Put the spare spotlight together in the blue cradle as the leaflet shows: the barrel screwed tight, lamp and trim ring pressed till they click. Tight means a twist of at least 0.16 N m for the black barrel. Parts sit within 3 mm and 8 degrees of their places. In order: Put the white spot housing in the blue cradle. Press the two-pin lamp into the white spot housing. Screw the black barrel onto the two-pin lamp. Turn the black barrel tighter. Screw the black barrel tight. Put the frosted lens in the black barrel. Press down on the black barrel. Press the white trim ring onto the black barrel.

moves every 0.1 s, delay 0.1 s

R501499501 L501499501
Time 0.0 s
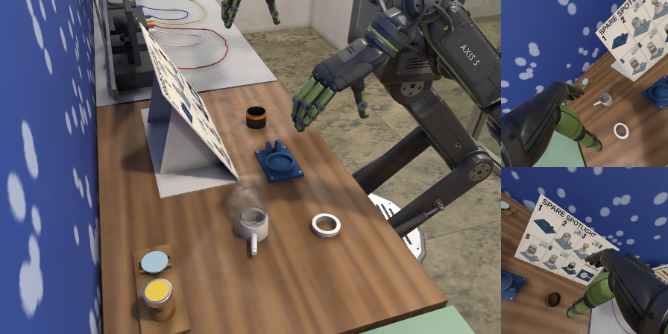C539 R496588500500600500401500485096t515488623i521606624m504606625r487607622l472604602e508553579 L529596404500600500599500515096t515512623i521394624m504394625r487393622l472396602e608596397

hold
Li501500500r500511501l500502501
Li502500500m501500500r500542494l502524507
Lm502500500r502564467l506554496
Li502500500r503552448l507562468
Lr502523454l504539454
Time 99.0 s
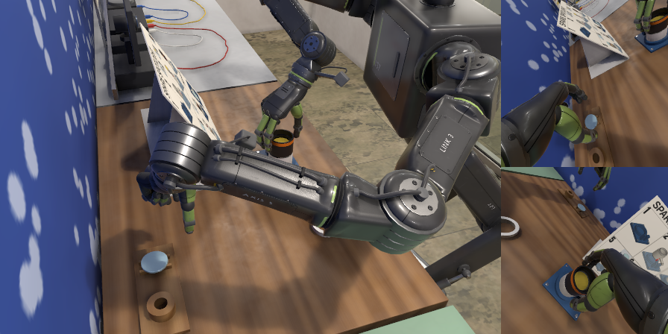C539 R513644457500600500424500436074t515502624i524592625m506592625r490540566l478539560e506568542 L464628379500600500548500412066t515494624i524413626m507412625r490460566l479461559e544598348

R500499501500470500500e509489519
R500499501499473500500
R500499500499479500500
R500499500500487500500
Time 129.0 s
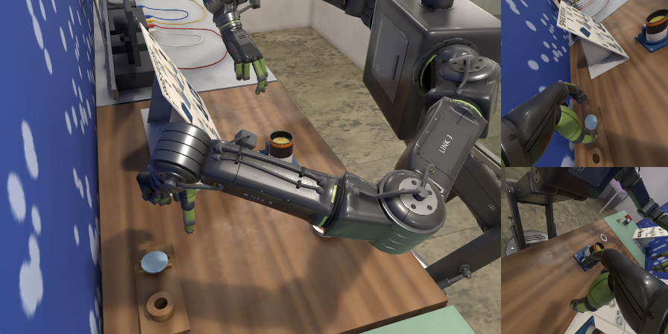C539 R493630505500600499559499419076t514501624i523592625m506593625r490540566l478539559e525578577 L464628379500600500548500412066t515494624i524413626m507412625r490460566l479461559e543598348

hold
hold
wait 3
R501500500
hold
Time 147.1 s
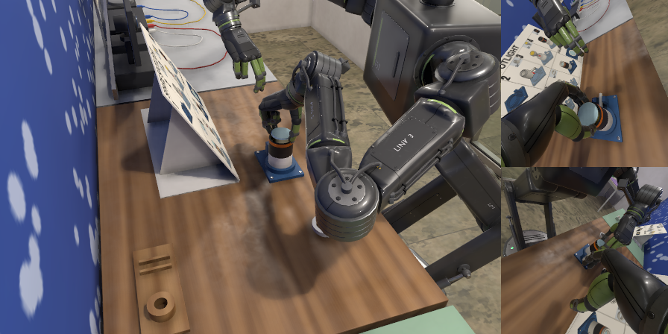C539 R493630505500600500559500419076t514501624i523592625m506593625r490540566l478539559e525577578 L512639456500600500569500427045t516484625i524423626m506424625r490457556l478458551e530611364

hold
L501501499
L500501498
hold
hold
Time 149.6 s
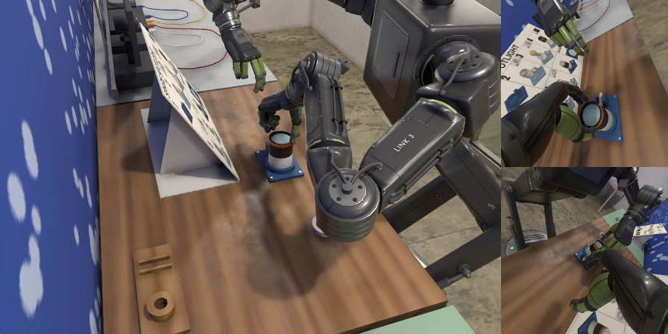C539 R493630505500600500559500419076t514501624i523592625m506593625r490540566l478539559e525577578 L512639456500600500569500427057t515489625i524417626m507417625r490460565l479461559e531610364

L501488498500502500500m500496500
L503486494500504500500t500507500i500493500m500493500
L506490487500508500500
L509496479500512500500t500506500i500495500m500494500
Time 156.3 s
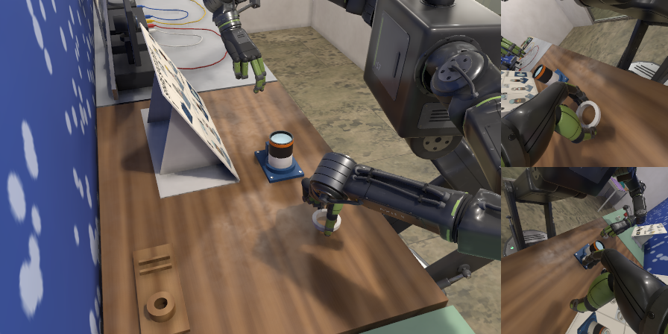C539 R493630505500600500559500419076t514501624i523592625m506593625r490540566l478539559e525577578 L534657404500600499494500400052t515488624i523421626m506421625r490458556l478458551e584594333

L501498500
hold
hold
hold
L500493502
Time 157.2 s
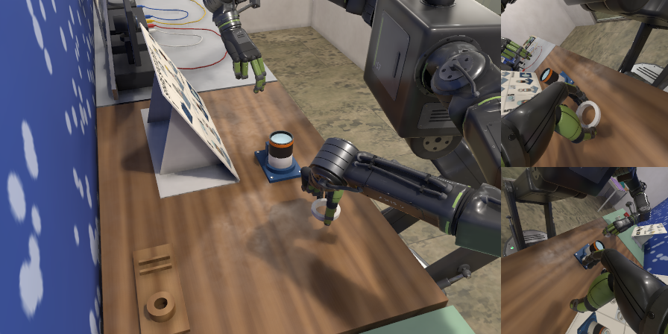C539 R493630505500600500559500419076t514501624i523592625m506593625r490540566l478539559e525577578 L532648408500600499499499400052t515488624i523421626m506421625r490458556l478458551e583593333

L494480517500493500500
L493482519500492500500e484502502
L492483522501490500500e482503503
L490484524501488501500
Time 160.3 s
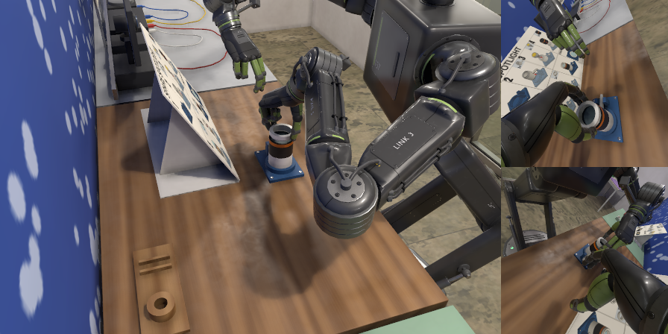C539 R493630505500600500559500419076t514501624i523592625m506593625r490540566l478539559e525577578 L513637456500600500569500427052t515488624i523421626m506421625r490457556l478458551e530609364

hold
L501500499
L500501499
hold
L500501500
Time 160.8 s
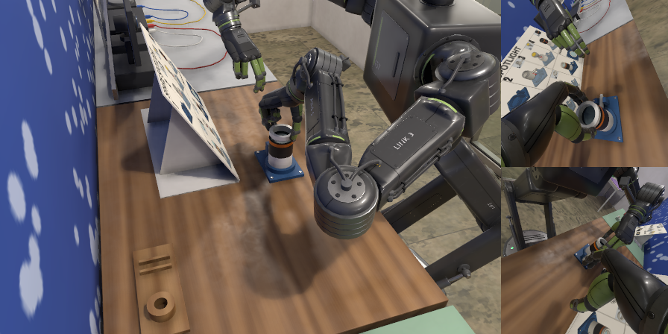C539 R493630505500600500559500419076t514501624i523592625m506593625r490540566l478539559e525577578 L512637456500600500569500427052t514488624i523421626m506421625r490457556l478458551e530609364

L500501500
hold
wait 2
L501500499
hold
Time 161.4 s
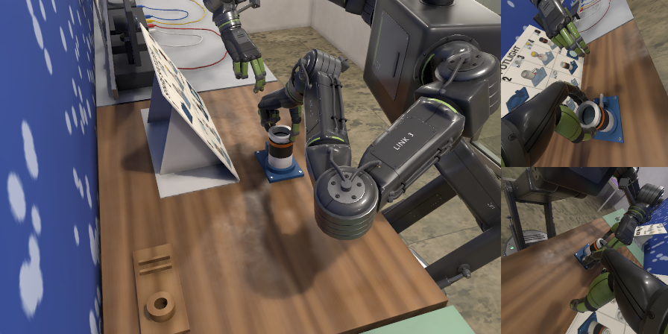C539 R493630505500600500559500419076t514501624i523592625m506593625r490540566l478539559e525577578 L512638456500600500569500427052t514488624i523421626m506421625r490457556l478458551e530610364

L502501499
L502501500
L501501500
L501501499
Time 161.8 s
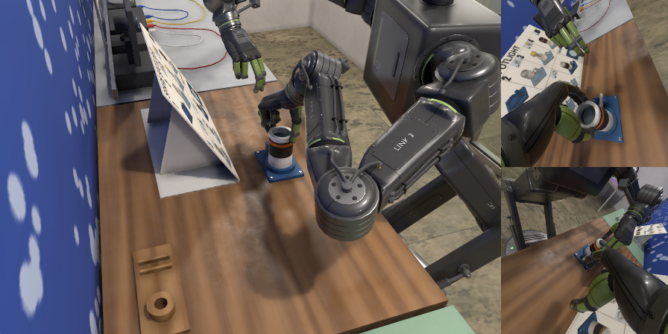C539 R493630505500600500559500419076t514501624i523592625m506593625r490540566l478539559e525577578 L512638456500600500569500427052t514488624i523421626m506421625r490457556l478458551e530610364

L501501499
L501501500
L501501500
hold
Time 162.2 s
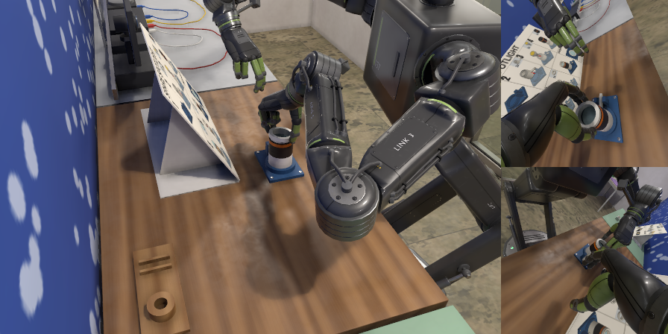C539 R493630505500600500559500419076t514501624i523592625m506593625r490540566l478539559e525577578 L512639456500600500569500427052t514488624i523421626m506421625r490457556l478458551e530610364

L501501499
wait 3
L501499500
L502499500t502482498
L502500500
hold
hold
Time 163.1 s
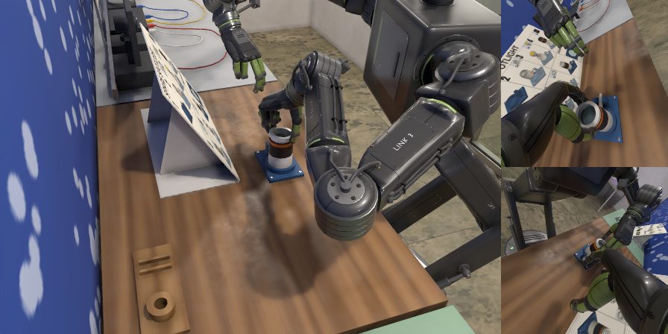C539 R493630505500600500559500419076t514501624i523592625m506593625r490540566l478539559e525577578 L512639456500600500569500427052t514489624i523421626m506421625r490457556l478458551e530610364

hold
L501499500
L501498500500500499500
L501497500501500499500
L501497499502500498500
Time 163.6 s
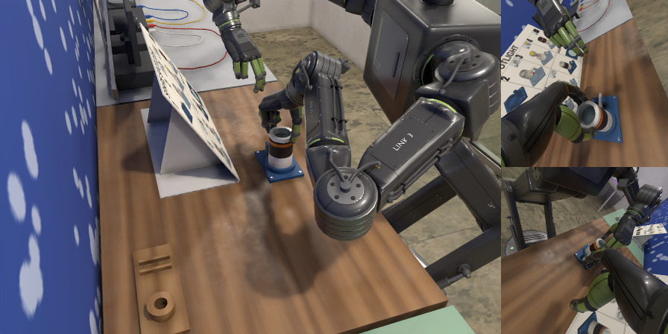C539 R493630505500600500559500419076t514501624i523592625m506593625r490540566l478539559e525577578 L513638457501600500569500427052t515489624i523421626m506421625r490457556l478458551e530610364

L500498498503500497500
L500498498504500497500
L500498499504500497500
L500498499503500497500
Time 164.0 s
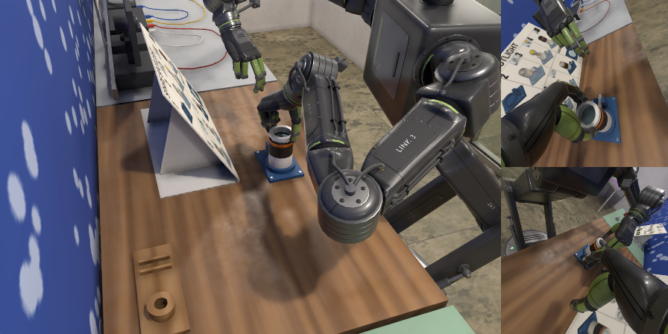C539 R493630505500600500559500419076t514501624i523592625m506593625r490540566l478539559e525577578 L512638456505600505569500427052t515489624i523421626m506421625r490457556l478458551e532611362

L500498499502500498500
L501498499502500499500
hold
hold
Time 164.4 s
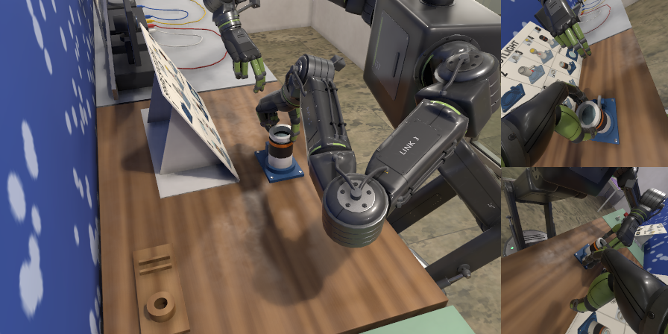C539 R493630505500600500559500419076t514501624i523592625m506593625r490540566l478539559e525577578 L512638456508599508569501427052t515489624i523421626m506421625r490457556l478458551e533611361

L501499500499500501500
L501499500498500502500
L501499501497500503500
L501499501497500503500
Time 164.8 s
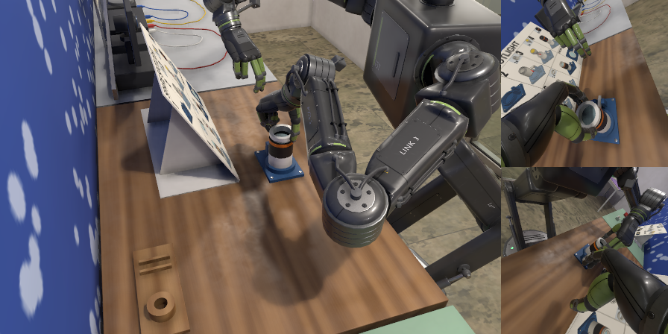C539 R493630505500600500559500419076t514501624i523592625m506593625r490540566l478539559e525577578 L512638456506600506569500427052t515489624i523421626m506421625r490457556l478458551e532610362

L501499500498500502500
L501500500499500501500
hold
hold
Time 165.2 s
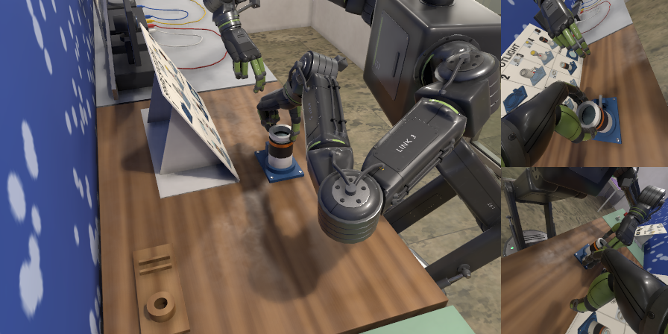C539 R493630505500600500559500419076t514501624i523592625m506593625r490540566l478539559e525577578 L512638456503600503569500427052t515489624i523421626m506421625r490457556l478458551e531610363

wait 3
L501500500500500501500
hold
L501501500
hold
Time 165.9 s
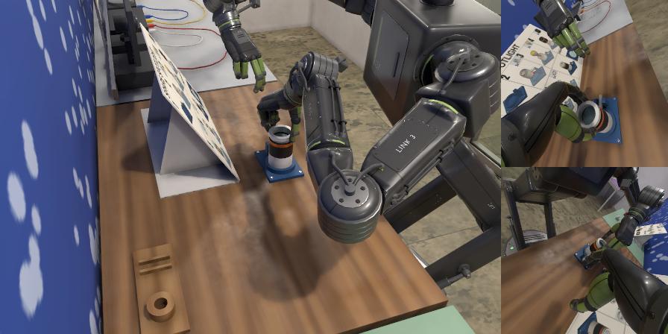C539 R493630505500600500559500419076t514501624i523592625m506593625r490540566l478539559e525577578 L512638457502600503569501427052t515489624i523421626m506421625r490457556l478458551e531611363

L502500499
L502501499
hold
L500500500
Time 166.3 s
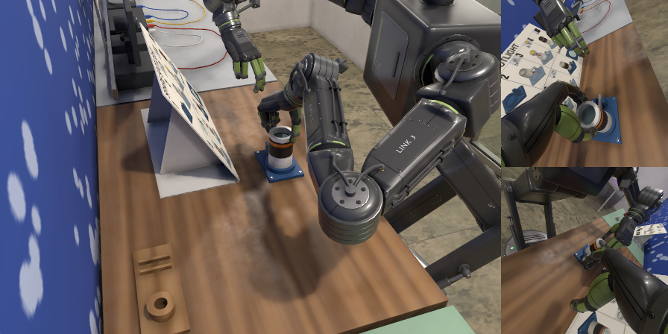C539 R493630505500600500559500419076t514501624i523592625m506593625r490540566l478539559e525577578 L512639456503600503569501427052t515489624i523421626m506421625r490457556l478458551e532611363

hold
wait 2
L501499499t501473495i499513497m500512497
Lt501470494i499515497m500513497
L501500500t502468494i499516497m500514497
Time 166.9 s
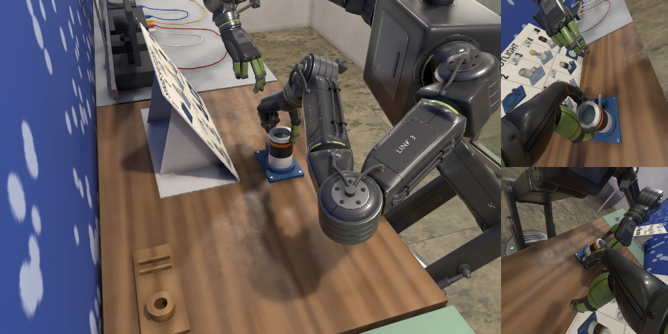C539 R493630505500600500559500419076t514501624i523592625m506593625r490540566l478539559e525577578 L512639456503600503569501427052t515488624i523421625m506422625r490457556l478458551e532611363

L501501500t502469494
L501501500
L501501499
hold
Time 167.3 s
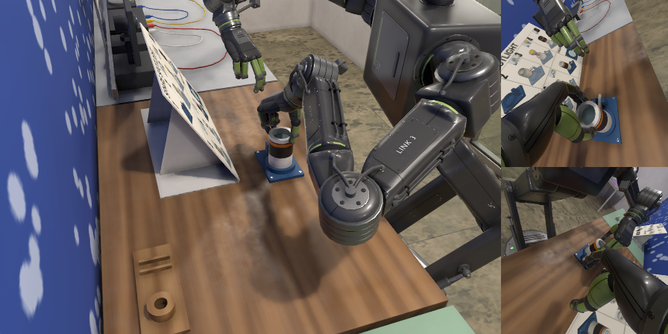C539 R493630505500600500559500419076t514501624i523592625m506593625r490540566l478539559e525577578 L512639456503600503569501427052t514488624i524422625m506422625r490457556l478458551e532611363

L501502499
Le500498500
L501502500
L501503500
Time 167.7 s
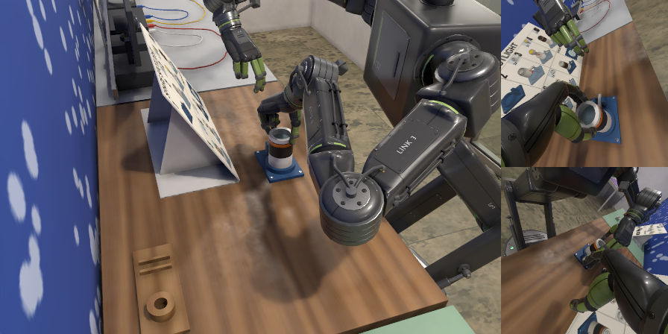C539 R493630505500600500559500419076t514501624i523592625m506593625r490540566l478539559e525577578 L512640456502600503569501427051t514488624i524422625m506422625r490457556l478458551e532611363

hold
L501504500
hold
L501504499
Lt504469494
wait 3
L501503499
L501502499
L501501499
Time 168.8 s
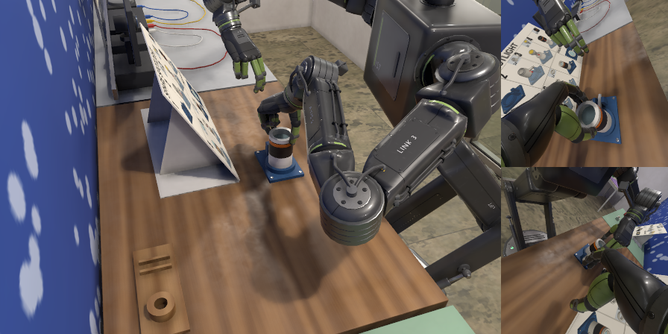C539 R493630505500600500559500419076t514501624i523592625m506593625r490540566l478539559e525577578 L512640456503600503568501427051t515488624i524422625m506422625r490457556l478458551e532611362

hold
L501500500
hold
L501499500
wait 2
Lt503471495i498515497m500513497
Lt503474496i498513498m500511498
L501498500t503476497i498512498m500510498
L501497500t503478497i499511498
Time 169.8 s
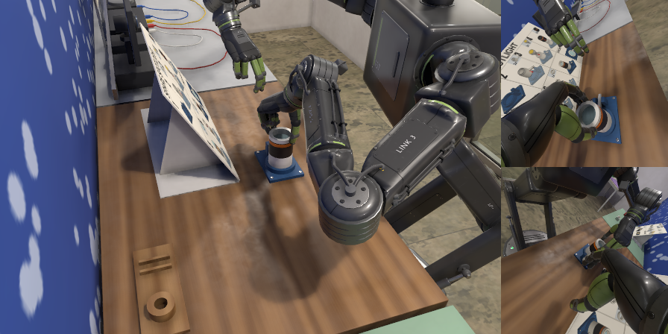C539 R493630505500600500559500419076t514501624i523592625m506593625r490540566l478539559e525577578 L512639456503600503569500427052t515489625i523422625m506422625r490457556l478458551e531611363

L501497500t502479497m500509498
L501496500t501479497
Lt501480497i499510498m500508498
Lt501481498
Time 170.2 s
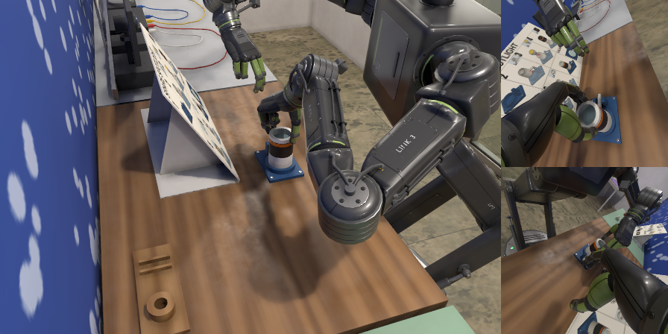C539 R493630505500600500559500419076t514501624i523592625m506593625r490540566l478539559e525577578 L512639456503600503569500427052t516489625i524422625m506422625r490457556l478458551e531610363

Li499510499
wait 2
L501499500
hold
L501500499
L501501499
L501501499t500481498m500507499
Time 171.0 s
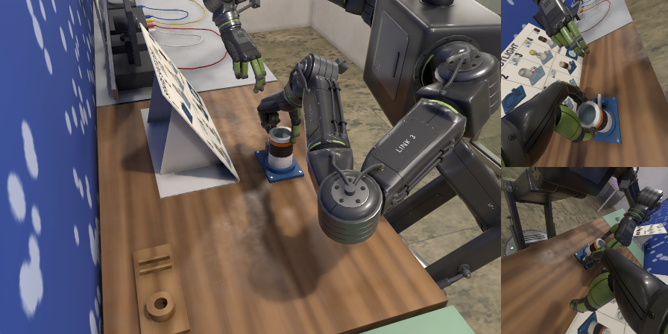C539 R493630505500600500559500419076t514501624i523592625m506593625r490540566l478539559e525577578 L512639456503600503569501427052t516489625i524422625m506422625r490457556l478458551e532611363

L501501499
L501502499
Lt500482498m500508498
L501502499
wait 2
Lt500491499i499505499m500504499
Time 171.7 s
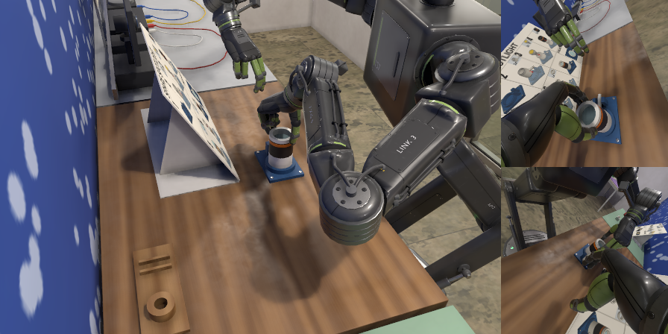C539 R493630505500600500559500419076t514501624i523592625m506593625r490540566l478539559e525577578 L512640456502600503569501427054t516490624i524421625m506421625r490457556l478458551e532611363

Lt501500500i500501500m500500501
Lt500502500i500498500m500498500
Lt500504500i500496500m500496500
Lt500509500i500488500m500488500r500501502l500501501
Lt499512500i500486500m500485500r500500504l501502505
Lt499507500i500490500m500489500r500501504l500502503
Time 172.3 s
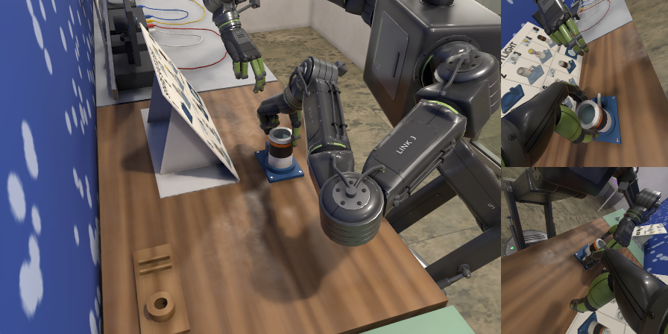C539 R493630505500600500559500419076t514501624i523592625m506593625r490540566l478539559e525577578 L512640456503600503569501427073t516498625i524410626m506410626r490458558l478459552e532611362

Lt499502500m500496500r500503504l501502506
L501495500t500499500i500499500m500499500r500503504
L500488500499500500500r500502504l501501504
L500480499t500502500i500497500m500498500r500500502
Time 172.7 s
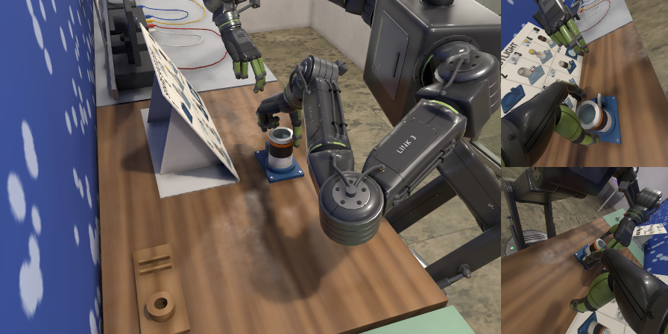C539 R493630505500600500559500419076t514501624i523592625m506593625r490540566l478539559e525577578 L512638456503600503569500427080t515501625i524406625m506406626r490461563l479461558e531610363

L501474498499500501500i500498500r500500502l500500501
L502473496t500504500i500497500m500496500l500500501
L502477494r500500502
L502481490499500500500t500503500i500497500m500497500r500499501
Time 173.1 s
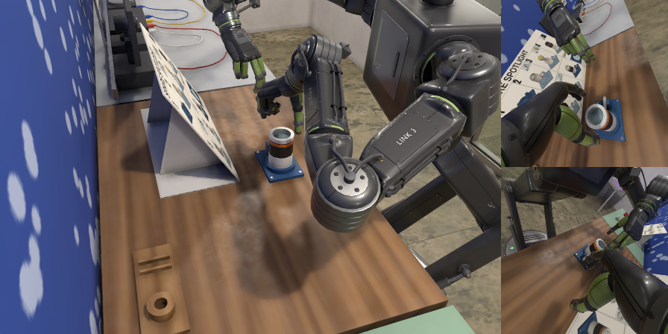C539 R493630505500600500559500419076t514501624i523592625m506593625r490540566l478539559e525577578 L512628455502600502569500427087t515504624i524402625m506402626r490461565l479461559e529604363

L502482485499500501500
L502483480t500502500i500497500m500497500
L502485475
L503487471499500500500t500502500i500498500m500497500
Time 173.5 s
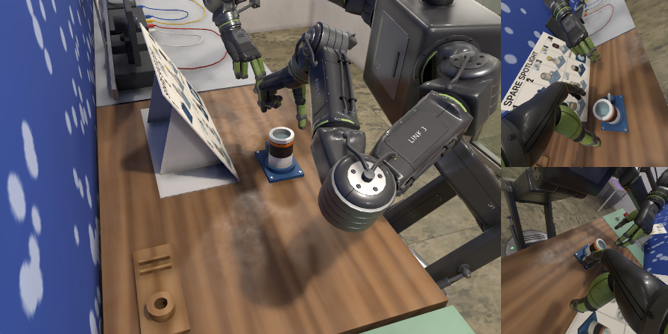C539 R493630505500600500559499419076t514501624i523592625m506593625r490540566l478539559e525577578 L513620445501600501569500427093t515507624i524399625m507399626r490460566l479461560e534599356

L503488468t500502500
L503489464t500502500i500498500m500498500
L502491461
L501493461t500502500m500498500
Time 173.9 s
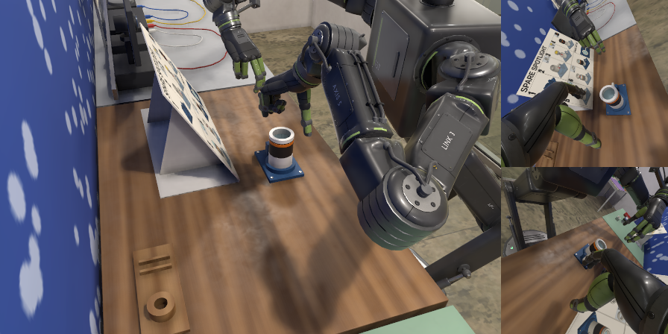C539 R493630505500600500559499419076t514501624i523592625m506593625r490540566l478539559e525577578 L513616431501600500569500427096t515509624i524397625m507397626r490460566l479461560e548596345

L501495464
L501497471
L501498479
L502499487i500498499
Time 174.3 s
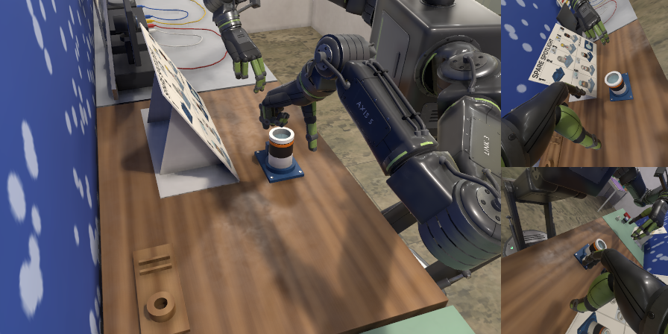C539 R493630505500600500559500419076t514501624i523592625m506593625r490540566l478539559e525577578 L514615418501600500569500427096t515510623i524398626m507396626r490460566l479461560e563594338

L501499495
hold
hold
hold
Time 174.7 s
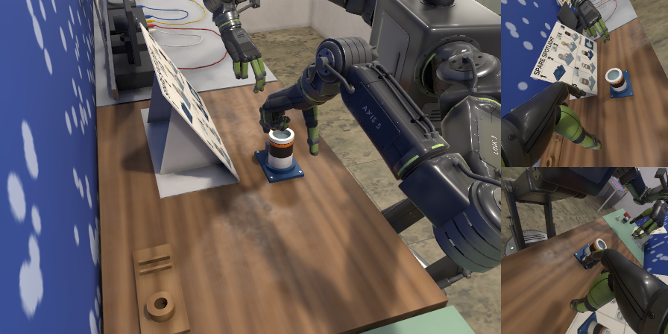C539 R493630505500600500559500419076t514501624i523592625m506593625r490540566l478539559e525577578 L514615417501600500569500427096t515510623i524400626m507396626r490460566l479461560e564594337

hold
L501499500500500501500
L501499501
hold
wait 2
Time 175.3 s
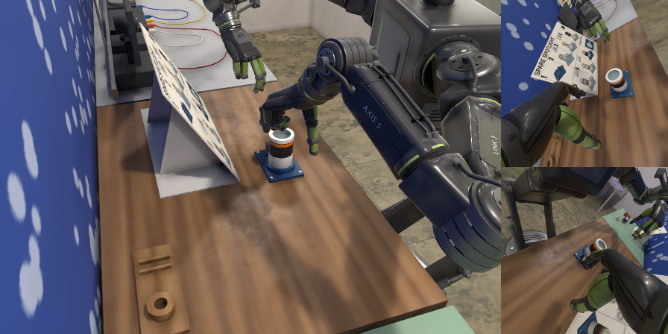C539 R493630505500600500559500419076t514501624i523592625m506593625r490540566l478539559e525577578 L513615417500600500569500427096t515510623i524400626m507396626r490460566l479461560e564594337

hold
hold
hold
hold
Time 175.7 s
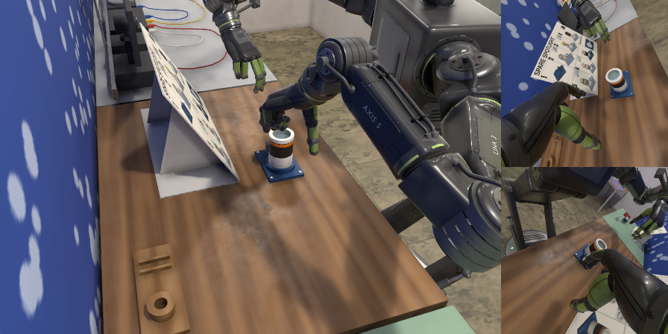C539 R493630505500600500559500419076t514501624i523592625m506593625r490540566l478539559e525577578 L514615417500600500569500427096t515510623i524400626m507396626r490460566l479461560e564594337

hold
hold
hold
hold
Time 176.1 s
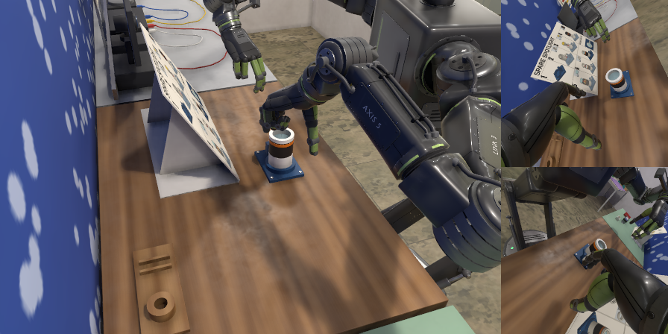C539 R493630505500600500559500419076t514501624i523592625m506593625r490540566l478539559e525577578 L514615417500600500569500427096t515510623i524400626m507396626r490460566l479461560e564594337

done
